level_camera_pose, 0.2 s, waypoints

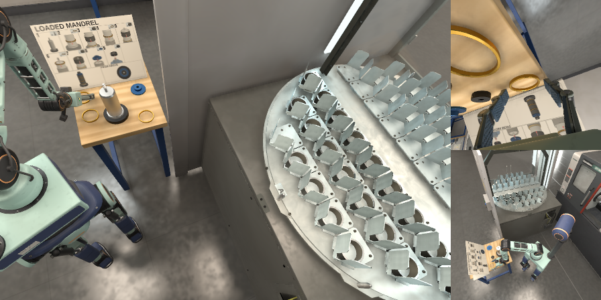R -573 1006 781, -8 71 70, -99 0 -11, 90. Base. Camera 1032, 12 88 47, 99 -14 0
R357751445492571570401500489090 B500500500

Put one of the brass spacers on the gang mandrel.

R357751445492572569401500489065
